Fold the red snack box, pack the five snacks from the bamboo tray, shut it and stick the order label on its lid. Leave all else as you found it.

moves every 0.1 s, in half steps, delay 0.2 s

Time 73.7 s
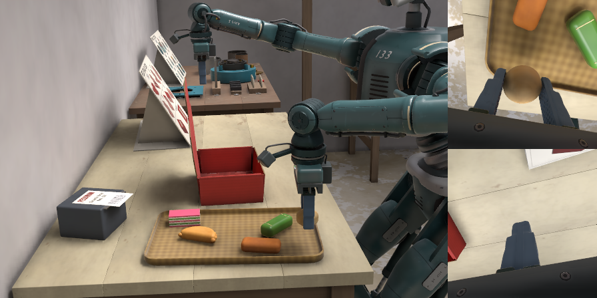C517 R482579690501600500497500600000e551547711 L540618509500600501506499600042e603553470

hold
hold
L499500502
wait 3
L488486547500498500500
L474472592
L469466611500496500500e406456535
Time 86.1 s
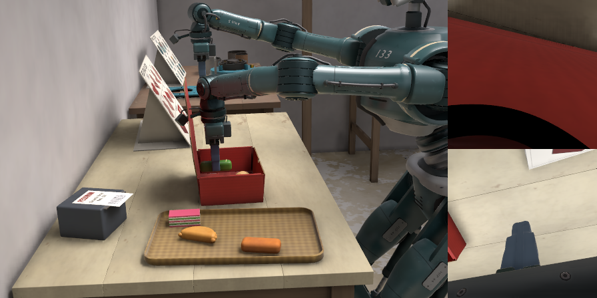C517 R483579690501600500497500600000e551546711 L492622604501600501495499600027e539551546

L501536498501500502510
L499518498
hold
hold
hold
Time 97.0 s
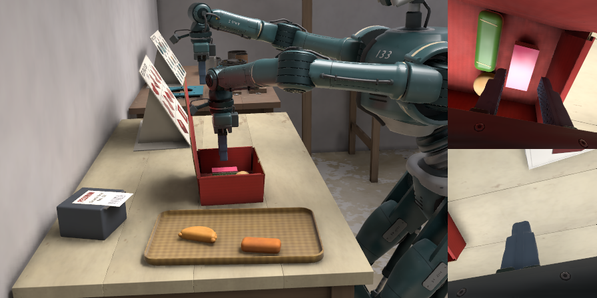C517 R483579690501600500497500600000e551547711 L498615618500600501492499600041e540548557

L541488398500420500500e514456389
L537494391499414498500e523458392
L531498389499412498500
L528502387499412498500
L527498383499414498500
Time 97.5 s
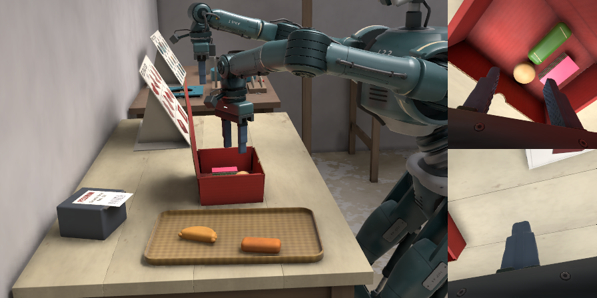C517 R482579690501600500497500600000e551546711 L506607598499600501438499579056e543535533

L527498381499414498500
L523502384500414500500e555484411
L517508386500414500500e556490421
L507510386499414498500e552498430
L497510387499414498500
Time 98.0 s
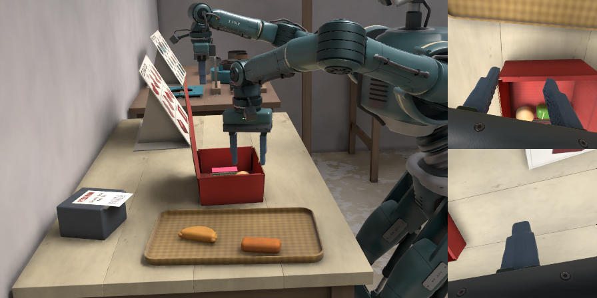C517 R483579690501600500497500600000e551547711 L513607567499600501401499511056e555530507

L489510387500414500500e546524438
L485510388498416501500e543532445
L483514387498416499500e538532455
L481514387499416498500e535536460
L480514383500414500500
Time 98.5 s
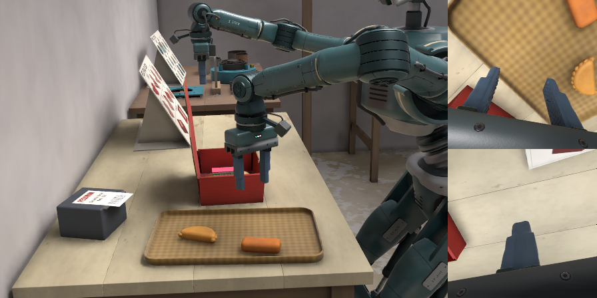C517 R483579690501600500497500600000e551546711 L512609537499600500422499437056e569534490

L481514389498420501500
L488508431498450501500
L495502474
hold
hold
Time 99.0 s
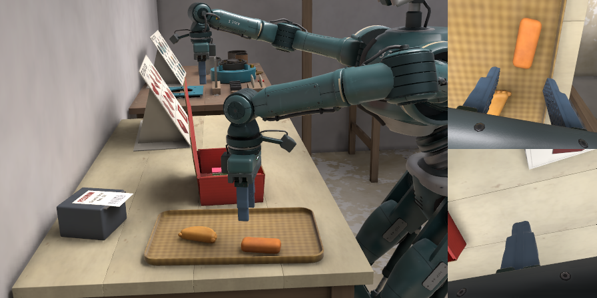C517 R482579690501600500497500600000e551546711 L507613509500600500480500402056e576541482

hold
L501500502500500500500
L511516501500500500497
L529544499500502500509e518528483
L534564497500504500497e520536480
L527570499
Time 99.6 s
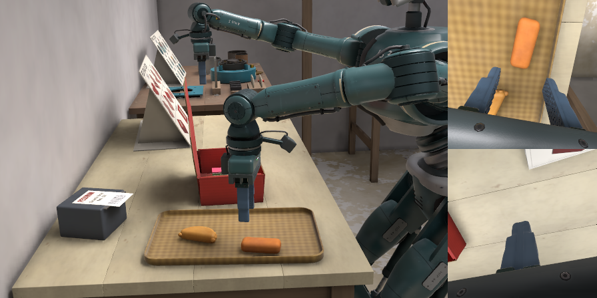C517 R482579690501600500497500600000e551546711 L508614509499600499480499402053e577541482

L513562501
L506554500
L502536499
L502516499
hold
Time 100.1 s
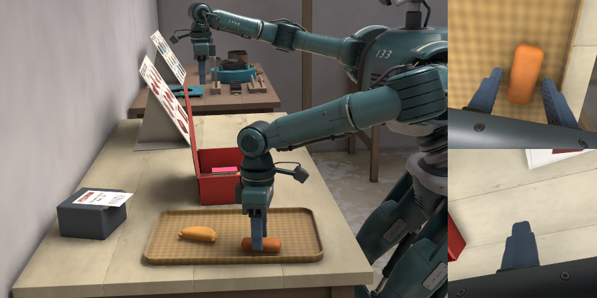C517 R482579690501600500497500600000e551546711 L514630509500600499479499402050e579548479

hold
L500500500500500500497
L500500500500500500496
hold
L500500500500500500497
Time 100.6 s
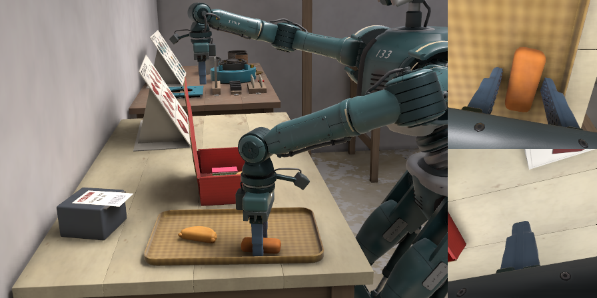C517 R483579690501600500497500600000e551546711 L514632509499600499479499402050e578549479

hold
L500500500500500500497
hold
L500500500500500500497
hold
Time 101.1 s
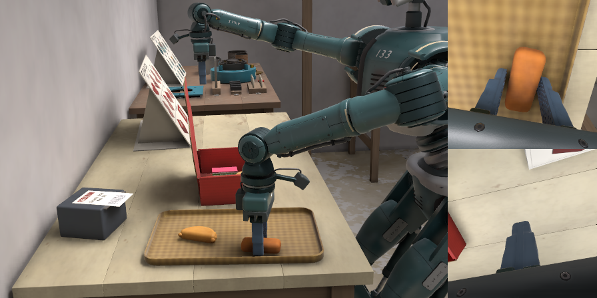C517 R482579690501600500497500600000e551546711 L514632509499600499479499402040e578549479

L500500500500500500497
hold
L500500500500500500497
hold
hold
L500498500
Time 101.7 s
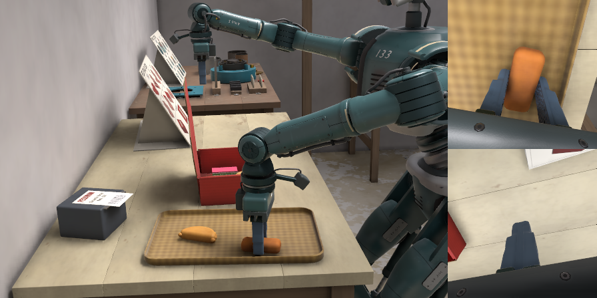C517 R482579690501600500497500600000e551546711 L514632509499600499479499402033e578549479

L500496500
L502482501500500500496
L503460503500500500509
L502442501
L500434500
L500448500
L501476502
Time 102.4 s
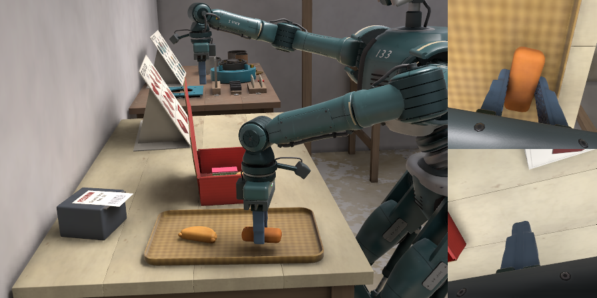C517 R483579690501600500497500600000e551546711 L514625509499600499479499402033e580547479

L500494500
hold
hold
L500490554500524500500e481484513
L499480606500548500500e456476530
